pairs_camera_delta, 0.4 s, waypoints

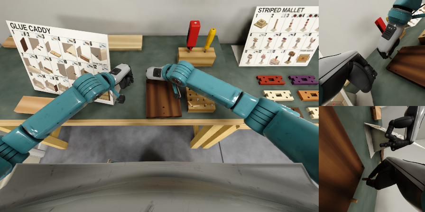R -14 -148 674, 7 -17 98, -98 -17 4, 0, tips 14 41 124, 16 60 125, 6 44 68. L -125 -111 615, 19 19 96, -31 94 -13, 0, tips 21 -44 80, 18 -47 124, 6 -43 75. Base. Head 0 62. Camera 1384, 0 -47 -88

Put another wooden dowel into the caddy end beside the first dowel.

R: position x=+1 y=+3 z=+6 rotation rx=-1.6 ry=-3.9 rz=+2.1 grip=+1 thumb thumb_x=+0 thumb_y=+3 thumb_z=-1 index index_x=+0 index_y=-3 index_z=+0 middle middle_x=+0 middle_y=+0 middle_z=+1 | L: thumb thumb_x=+0 thumb_y=+0 thumb_z=+0 index index_x=-1 index_y=-1 index_z=+0 middle middle_x=+0 middle_y=+1 middle_z=+0 | base forward=+0 left=+0 turn_left=+0.0
